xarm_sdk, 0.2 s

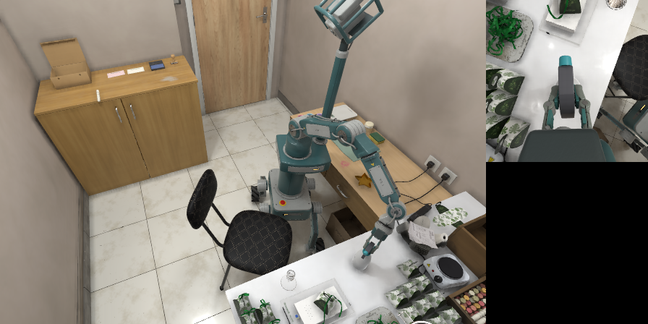R 670 193 149, 39 -42 -82, -72 -69 1, 20. Base. Camera 1211 -346 1249, -70 1 -72, 3 100 -1
arm.set_servo_cartesian([670.1, 193.4, 149.1, 179.4, -35.3, -46.0])
arm.set_gripper_position(237)
base.move(0.0, 0.0, 0.0)

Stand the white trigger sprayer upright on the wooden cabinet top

arm.set_servo_cartesian([670.1, 193.4, 158.2, 179.3, -35.3, -46.0])
arm.set_gripper_position(0)
base.move(-0.1, 0.1, 0.0)
